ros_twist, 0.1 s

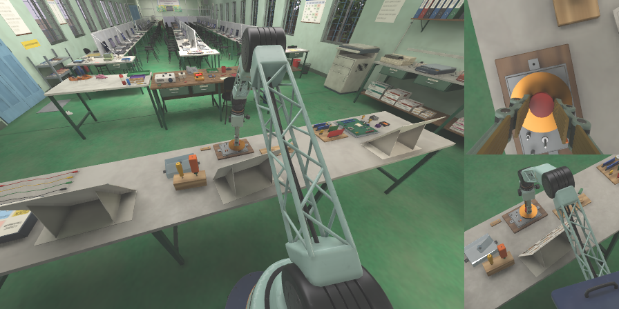R 955 -126 77, 0 0 -100, -94 34 0, 48. Camera 59 186 810, 70 -22 -68, -29 -96 0

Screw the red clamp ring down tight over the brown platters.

twist: {linear: {x: -0.005, y: 0.000, z: 0.000}, angular: {x: 0.00, y: 0.00, z: -1.56}}
gripper: {position: 0.039}
